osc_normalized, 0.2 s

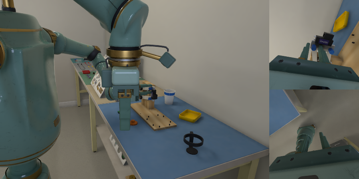R 388 -292 299, 0 0 -100, 0 -100 0, 36. L 553 345 168, 96 30 0, 0 0 -100, 30. Base. Camera 373 -666 486, 9 95 -30, 100 -9 2

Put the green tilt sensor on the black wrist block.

[0.000, 0.000, 0.000, 0.000, 0.000, 0.000, 0.35, -0.118, -0.040, 0.003, 0.000, 0.000, 0.000, 0.46, 0.000, 0.000, 0.000]
